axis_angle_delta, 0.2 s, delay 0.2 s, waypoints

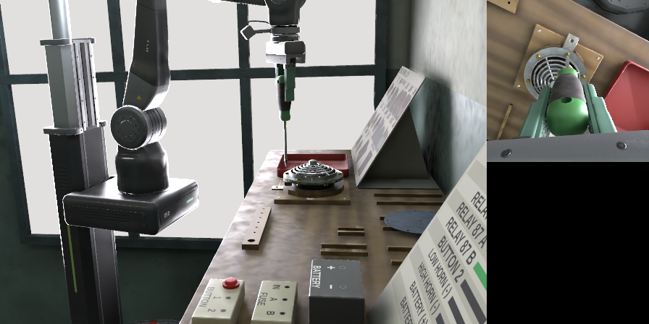R 505 -62 237, 0 0 -100, -69 73 0, 31. Base. Camera 893 -1253 378, -38 90 -23, 92 38 -4

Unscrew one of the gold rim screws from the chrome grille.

position: -0.2 0.0 0.1; rotation: 0.00 0.00 -1.00 28.9; gripper: 2.1
base: 0.0 0.0 0.0
